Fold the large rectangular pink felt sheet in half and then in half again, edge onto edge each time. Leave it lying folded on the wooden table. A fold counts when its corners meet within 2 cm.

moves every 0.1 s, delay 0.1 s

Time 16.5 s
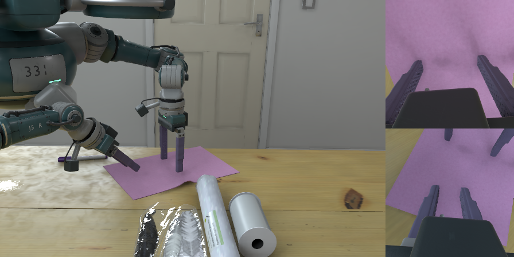C519 R465602474549571551573500431030e397556403 L488608487500600500551500414080e483547542

L500507500
L501503500500501500500
L503502501500504500500
L505502503500507500500
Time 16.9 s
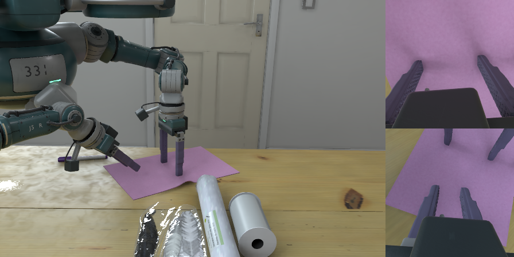C519 R465602474549571551573500431030e397556403 L488610487500600500550500413080e482548542

L508502504500511500500
L509502505500513500500
L510502505500514500500
L509502506500513500500
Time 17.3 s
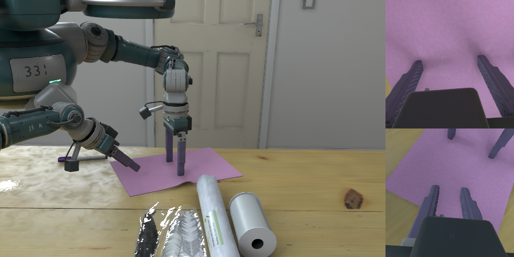C519 R465602474549571551573500431030e397556403 L491610488500600500537500407080e482547543

L508502505500511500500
L506502504500508499500
L504502502500505499500
L502501501
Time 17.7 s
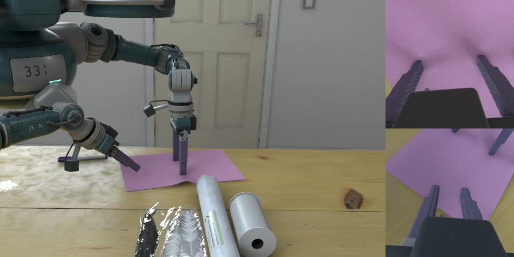C519 R465602474549571551573500431030e397556403 L494610489500600500524500403080e482546544

L501495501
L500489500
L500483500500500500500
L500482500
